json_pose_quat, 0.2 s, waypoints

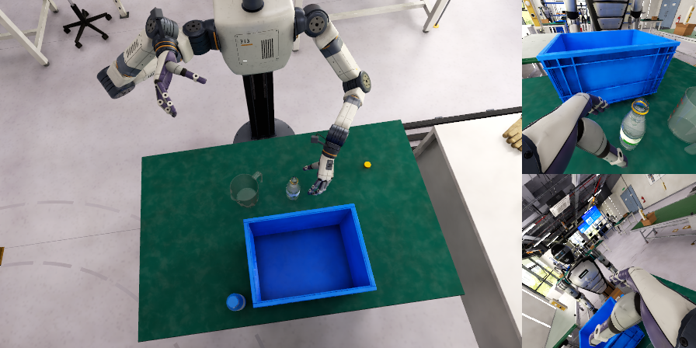R 490 -226 671, 71 66 -24, 67 -74 -4, 96, tips 15 -12 123, 21 106 124, 4 106 125, -13 107 122, -28 104 102. L 585 132 143, 1 -57 -82, -100 -3 0, 94, tips 15 7 124, 21 -101 125, 4 -101 125, -13 -102 122, -28 -101 104. Camera 1042 -60 1350, -39 0 -92, 13 99 -6
{"right": {"position": [0.490, -0.226, 0.671], "rotation": [0.236, -0.739, -0.274, -0.568], "gripper": 0.096, "thumb": [0.015, -0.012, 0.123], "index": [0.021, 0.106, 0.124], "middle": [0.004, 0.106, 0.125], "ring": [-0.013, 0.107, 0.122], "little": [-0.028, 0.104, 0.102]}, "left": {"position": [0.585, 0.132, 0.143], "rotation": [0.210, 0.684, -0.664, 0.215], "gripper": 0.094, "thumb": [0.015, 0.007, 0.124], "index": [0.021, -0.101, 0.125], "middle": [0.004, -0.101, 0.125], "ring": [-0.013, -0.102, 0.122], "little": [-0.028, -0.101, 0.104]}}

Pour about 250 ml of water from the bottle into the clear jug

{"left": {"thumb": [0.015, 0.008, 0.124]}}
